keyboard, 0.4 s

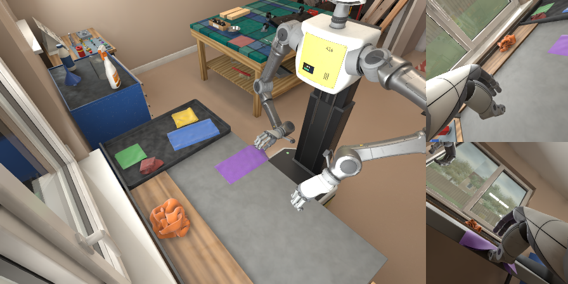R 195 1041 940, -70 48 -52, -39 -88 -29, 44, tips 14 21 134, 25 80 135, 6 80 135, -11 81 131. L 287 860 499, 0 100 0, 96 0 29, 30, tips 15 -28 135, 24 -74 136, 6 -74 135, -11 -74 132. Base. Camera 1061, -5 72 70, 100 7 0

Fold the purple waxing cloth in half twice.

R> d2 f4 w2 l1 x12 thumb 1 5 0 index 0 -6 0 middle 0 -6 0 ring 0 -5 0
